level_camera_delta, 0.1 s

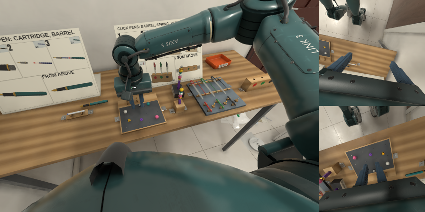R -83 374 315, 0 100 0, -98 0 -22, 22. L -428 189 93, 0 100 0, -96 0 -28, 110. Base. Head -16 51. Camera 477, 0 77 63, 100 0 0

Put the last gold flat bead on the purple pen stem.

R467530490500494500500 L500500500 B500500500
